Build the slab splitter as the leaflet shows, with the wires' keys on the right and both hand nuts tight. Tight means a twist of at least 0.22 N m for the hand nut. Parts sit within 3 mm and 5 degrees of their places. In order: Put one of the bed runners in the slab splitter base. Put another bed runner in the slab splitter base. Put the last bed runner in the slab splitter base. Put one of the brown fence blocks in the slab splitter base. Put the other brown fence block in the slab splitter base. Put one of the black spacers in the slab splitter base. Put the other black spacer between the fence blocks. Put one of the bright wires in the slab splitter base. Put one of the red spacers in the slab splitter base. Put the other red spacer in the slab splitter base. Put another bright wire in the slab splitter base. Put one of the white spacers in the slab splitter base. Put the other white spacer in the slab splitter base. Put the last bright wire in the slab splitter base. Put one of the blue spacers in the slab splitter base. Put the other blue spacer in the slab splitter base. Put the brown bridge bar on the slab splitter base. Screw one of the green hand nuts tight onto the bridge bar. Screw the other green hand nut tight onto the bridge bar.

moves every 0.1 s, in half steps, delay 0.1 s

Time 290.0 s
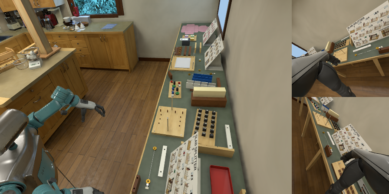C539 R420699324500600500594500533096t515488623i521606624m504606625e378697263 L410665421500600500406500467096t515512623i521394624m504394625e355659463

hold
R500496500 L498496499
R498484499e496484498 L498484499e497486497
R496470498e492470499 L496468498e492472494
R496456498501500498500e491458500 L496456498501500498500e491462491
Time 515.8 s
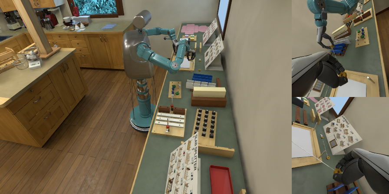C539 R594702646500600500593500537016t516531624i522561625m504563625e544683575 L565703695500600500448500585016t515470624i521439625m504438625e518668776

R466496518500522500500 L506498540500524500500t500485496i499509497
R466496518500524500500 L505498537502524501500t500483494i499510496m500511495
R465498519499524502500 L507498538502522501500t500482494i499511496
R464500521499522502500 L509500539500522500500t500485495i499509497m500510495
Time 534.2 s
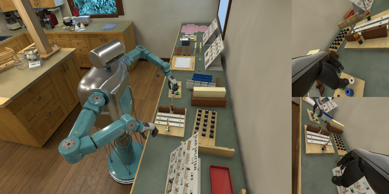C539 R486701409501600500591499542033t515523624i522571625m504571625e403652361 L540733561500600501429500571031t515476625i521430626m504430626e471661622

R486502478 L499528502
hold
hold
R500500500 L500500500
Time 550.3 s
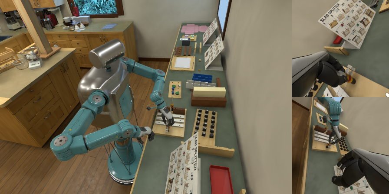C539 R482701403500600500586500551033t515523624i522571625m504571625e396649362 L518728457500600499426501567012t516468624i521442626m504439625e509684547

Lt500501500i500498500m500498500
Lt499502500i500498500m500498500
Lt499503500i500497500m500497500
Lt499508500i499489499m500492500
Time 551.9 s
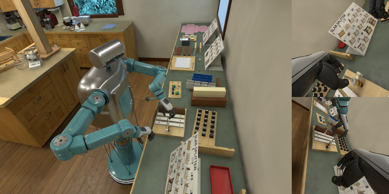C539 R482701403500600500586500551033t515523624i522571625m504571625e396649362 L518708457500600499426501567031t515477625i521430625m504430626e513674545

hold
L514482533500498500500
L525466566500496500500
L531466584500488500500
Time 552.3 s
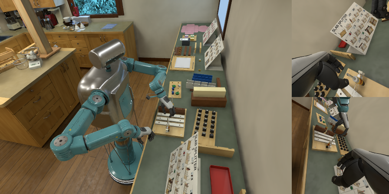C539 R482701403500600500586500551033t515523624i522571625m504571625e396649362 L520705461500600499425501566031t515477625i521430625m504430626e513673547

L531478588500480500500
L533486589500478500500e497488575
L533490589502478501500e493488576
L532494591502476501500e486492575
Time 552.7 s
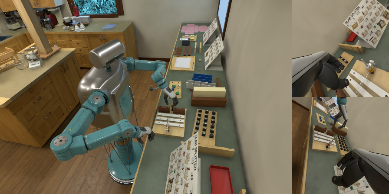C539 R482701403500600500586500551033t515523624i522571625m504571625e396649362 L527700480501600498417502555031t515477625i521430625m504430626e514671564

L532498591502476501500e480494574
L532500591502478501500e476494574
L534500592500478500500e473494576
L531502593500478500500e470494572
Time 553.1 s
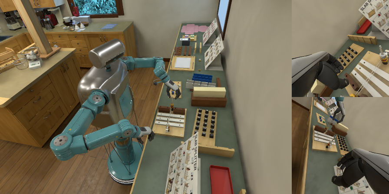C539 R482701403500600500586500551033t515523624i522571625m504571625e396648362 L534700500501600499409501541031t515477625i521430625m504430626e509669580

L527504591502478501500e465492568
L527506591502476501500
L527512591500476500500
L530516590500478500500
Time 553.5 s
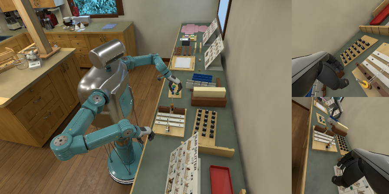C539 R482701403501600500586500551033t515523624i522571625m504571625e396649362 L540701519500600499403500524031t515477625i521430625m504430626e502668595

L533514589502478501500
L531514588502476501500
L528516589500476500500
L528516589501478498500
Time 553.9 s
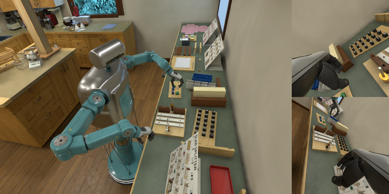C539 R482701403500600500586500551033t515523624i522571625m504571625e396649362 L546704538500600499400500508031t515477625i521430625m504430626e493666606

L525518590501478498500
L525520590500478500500
L524524589502476501500
L524528588502476501500
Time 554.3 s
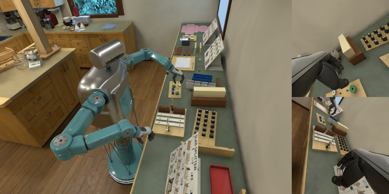C539 R482701403500600500586500551033t515523624i522571625m504571625e396649362 L552708557500600499400500491031t515477625i521430625m504430626e484664614

L525532586500478500500
L525538586500478500500
L525542586501478498500
L524546583501478498500
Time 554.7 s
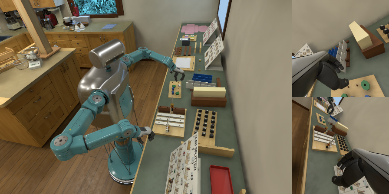C539 R482701403500600500586500551033t515523624i522571625m504571625e396649362 L557716576500600500403500475031t515477625i521430625m504430626e478662618

L523552580500478500500e495500502
L521562575502482501500e500504500
L521570566503488499500
L516584549501494498500
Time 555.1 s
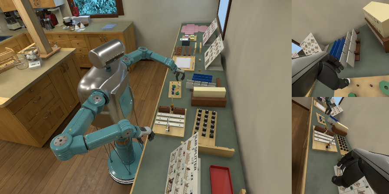C539 R482701403500600500586500551033t515523624i522571625m504571625e396649362 L562728593500600500408500461031t515477625i521430625m504430626e477663619

L509584533
L503556517
hold
hold
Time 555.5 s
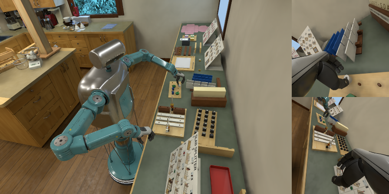C539 R482701404500600500586500551033t515523624i522571625m504571625e396649362 L564742599500600500408500460031t515477625i521430625m504430626e478668617

hold
hold
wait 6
L498508499
L496518498
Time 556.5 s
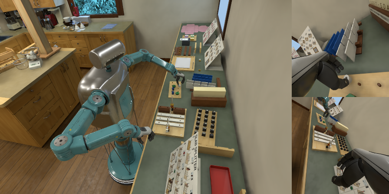C539 R482701403500600500586500551033t515523624i522571625m504571625e396649362 L564741599500600500408501460031t515477625i521430625m504430626e478668617

L495524498499500502500
L494524499
L496524500
L497522501
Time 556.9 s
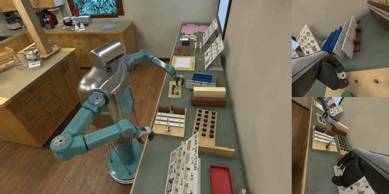C539 R482701403500600500586500551033t515523624i522571625m504571625e396649362 L562746598500600500408500460031t515477625i521430625m504430626e478669617

L498514499
hold
hold
Lt500497500i500503500m500503500
Lt500494500i500505500m500506500
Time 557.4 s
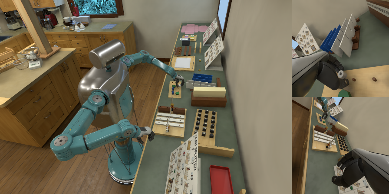C539 R482701403500600500586500551033t515523624i522571625m504571625e396649362 L562749598500600500408500460031t515477625i521430625m504431626e478670616

Li500505500
Lt500495500i500505500m500506500
Lt500495500i500505500m500506500
Li500505500m500506500
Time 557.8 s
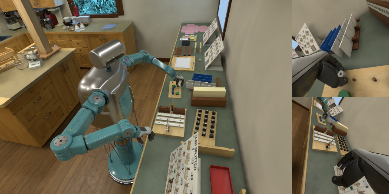C539 R482701403500600500586500551033t515523624i522571625m504571625e396649362 L562749598500600500408500460018t515470625i521436625m504437626e478670616

Lt500500499i500506500m500501500
Lt500494498i500504499m501502499
Lt501486496i500506497m501504498
Lt501483495i500507496m500505497
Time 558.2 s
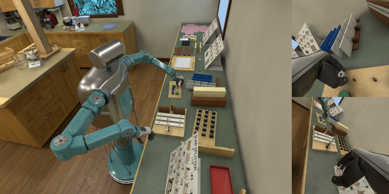C539 R482701403500600500586500551033t515523624i522571625m504571625e396649362 L562749598500600500408500460015t515470624i521440626m504440626e478670616

Lt501487497i499506498m500504498
Li499507498m500505498
hold
Lt500490497
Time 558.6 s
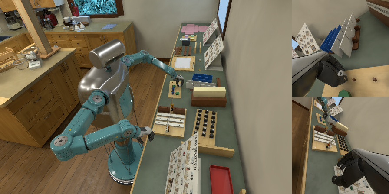C539 R482701403500600500586500551033t515523624i522571625m504571625e396649362 L562749598500600500408500460012t516467624i521441625m504439626e478670616

hold
Lm501507497
hold
Lt500489496
hold
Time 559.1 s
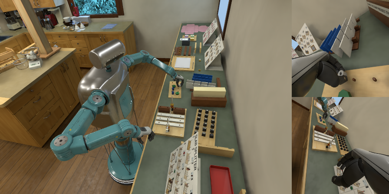C539 R482701403500600500586500551033t515523624i522571625m504571625e396649362 L562749598500600500408500460011t516467624i521441625m504439626e478670616

Lt500488496i500506498
L500496500m500508497
L500474500
L501448498t499487496
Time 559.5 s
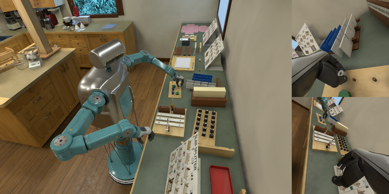C539 R482701403500600500586500551033t515523624i522571625m504571625e396649362 L562748598500600500408500460011t516467624i521441625m504439626e478670616

L500426496500502500500i499506498
L499416493500506500500
L498412486499512502500i499507498
L495412478499518502500t500485495m501508496
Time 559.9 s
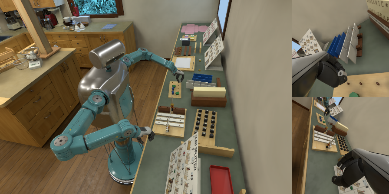C539 R482701403500600500586500551033t515523624i522571625m504571625e396649362 L562732597500600500407500462011t516466624i521442625m503439626e476665619

L491416465502520501500
L487420455502520501500
L483428444499520502500
L481436439499520502500
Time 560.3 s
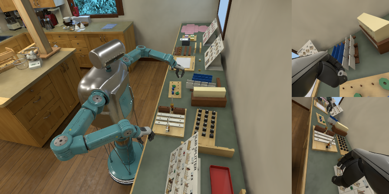C539 R482701403500600500586500551033t515523624i522571625m504571625e396649362 L560714589500600501403500476011t516466624i521442625m504439625e474660621

L479446434499520502500
L475456428499520502500
L474466421499520502500
L474470416500520500500e525500487
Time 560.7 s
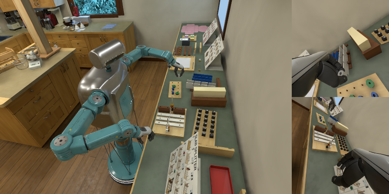C539 R482701403500600500586500551033t515523624i522571625m504571625e396649362 L555703574499600501400499491011t516466624i521442625m504439625e475658620

L472474415500520500500
L470478414499520502500
L470486414499520502500
L469492412500520500500
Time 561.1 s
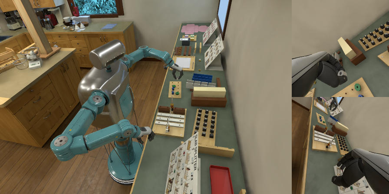C539 R482701403500600500586500551033t515523624i522571625m504571625e396649362 L549698556499600501400499506011t516466624i521442625m504439625e481659617

L469500412500520500500
L468504414499520502500
L467510417499520502500
L466514419499520502500
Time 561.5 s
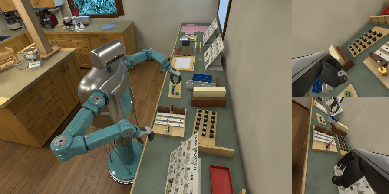C539 R482701403500600500586500551033t515523624i522571625m504571625e396649362 L542698538499600501402498521011t516466624i521442625m504439625e490663610

L465520421499518502500
L468524420500516500500
L470530421500510500500t499486495m501509496
L474534425e536526439
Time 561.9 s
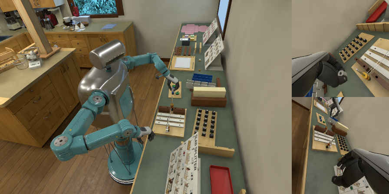C539 R482701403500600500586500551033t515523624i522571625m504571625e396649362 L535703521499600502405498532010t516466624i521442625m504440625e498668601

L484524451e521514459
L493508482
hold
hold
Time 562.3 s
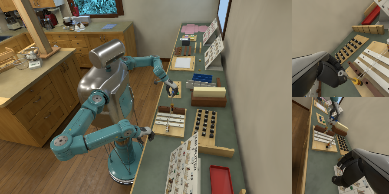C539 R482701403500600500586500551033t515523624i522571625m504571625e396649362 L532707512498600502406498533011t515466624i521442625m504440625e503671592

hold
hold
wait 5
L502502501
L502504501499500497500
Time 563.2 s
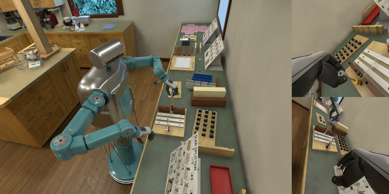C539 R482701403500600500586500551033t515523624i522571625m504571625e396649362 L532707512498600501406498533011t515466624i521442625m504440625e503671592

L499508502497500497500
L499508502497500497500
hold
hold
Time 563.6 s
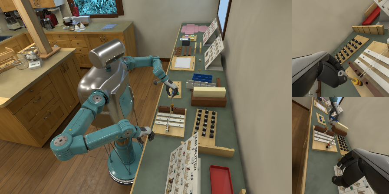C539 R482701403500600500586500551033t515523624i522571625m504571625e396649362 L532708513500600500406500533011t515466624i521442625m504440625e502672593

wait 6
L500502500
L500506500
L500508500
L500508500
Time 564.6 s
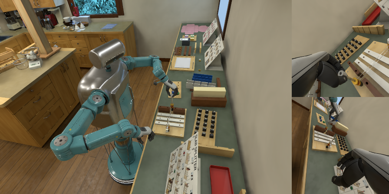C539 R482701403500600500586500551033t515523624i522571625m504571625e396649362 L532708513500600500406501533011t515466624i521442625m504440625e501672593

L500510500
L500510500
L500510500
hold
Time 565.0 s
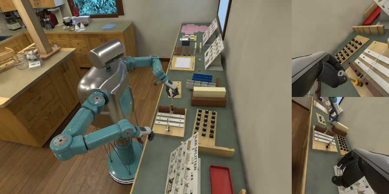C539 R482701403501600500586500551033t515523624i522571625m504571625e396649362 L532709512501600500406501533011t515467624i521442625m504440625e501673593

hold
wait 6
L499508502
hold
L500508504
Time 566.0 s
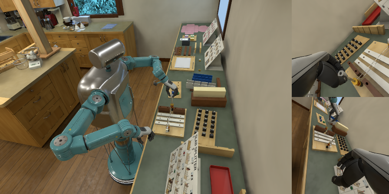C539 R482701403500600500586500551033t515523624i522571625m504571625e396649362 L532709512501600500406501533011t515467624i521443625m504440625e501673593

hold
hold
hold
hold
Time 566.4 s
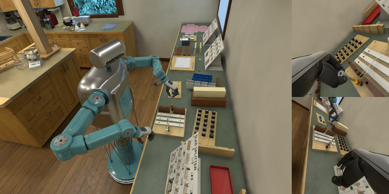C539 R482701403500600500586500551033t515523624i522571625m504571625e396649362 L533710513501600500406501533011t515467624i521442625m504440625e501673594

hold
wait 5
L498506499
L498514499
L498520499
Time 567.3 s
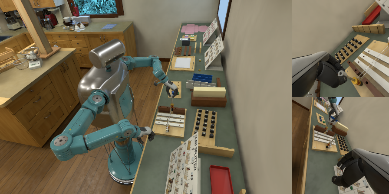C539 R482701403500600500586500551033t515523624i522571625m504571625e396649362 L533710513501600500406501533011t515467624i521442625m504440625e501673594

L497520501
hold
hold
hold
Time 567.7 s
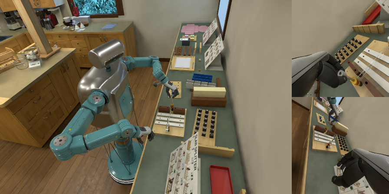C539 R482701403501600500586500551033t515523624i522571625m504571625e396649362 L533711513502600499406502533011t515467624i521442625m504440625e500674594

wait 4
L499514502
L501512503
L501510503
L502506501
hold
